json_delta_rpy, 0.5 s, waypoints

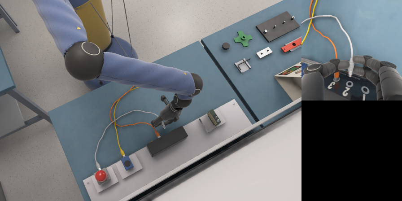R 833 -274 48, -12 -31 -94, 30 89 -33, 6, tips 0 -17 158, 15 11 160, -15 14 160. Camera 1003 -559 1274, -22 26 -94, 74 67 1

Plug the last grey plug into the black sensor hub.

{"arm": {"position": {"x": 12.4, "y": -4.6, "z": -1.4}, "rotation": {"roll": 0.0, "pitch": -0.4, "yaw": 0.2}, "grip": 0.00, "thumb": {"thumb_x": 0.0, "thumb_y": 15.2, "thumb_z": -8.6}, "index": {"index_x": 0.0, "index_y": -13.0, "index_z": -7.2}, "middle": {"middle_x": 0.0, "middle_y": -13.7, "middle_z": -7.1}}}
